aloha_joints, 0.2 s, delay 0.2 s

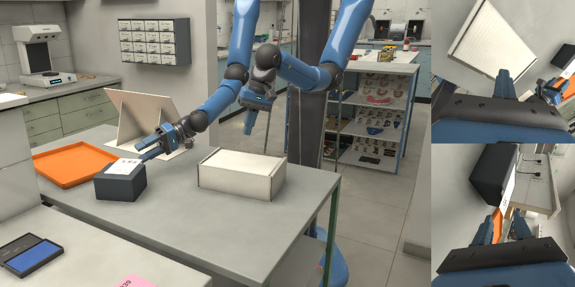R joints 1 13 64 -77 -29 156, 685 -326 89, 83 -47 -30, 41 14 90, 44. L joints -21 24 90 9 -102 -123, 565 -8 174, 14 -21 -97, 53 -81 26, 0. Torso joints 843. Base. Camera 1535 413 526, -82 -45 -35, -47 88 -2
[-0.370, 0.422, 1.577, 0.153, -1.782, -2.139, 0.00, 0.011, 0.230, 1.118, -1.342, -0.499, 2.724, 0.46, 0.843, 0.000, 0.000, 0.000]

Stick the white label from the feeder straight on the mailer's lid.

[-0.370, 0.421, 1.578, 0.153, -1.782, -2.138, 0.00, 0.042, 0.324, 0.981, -1.428, -0.458, 2.819, 0.46, 0.843, 0.000, 0.000, 0.000]
